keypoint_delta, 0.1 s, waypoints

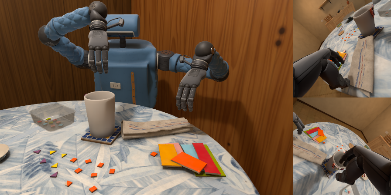R -160 141 749, 0 100 9, 9 9 -99, 32, tips 17 22 123, 26 71 124, 6 71 125, -15 71 121. L 147 271 705, -4 100 -3, 53 5 85, 52, tips 17 -13 123, 27 -81 124, 6 -81 124, -16 -81 121. Camera 1140, 0 33 94, 100 0 0

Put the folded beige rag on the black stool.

R460480517502499501499501510t500500500i500501500m500499500r500500500 L503502510507501483481499517t500500500i500500500m500501500r500500500
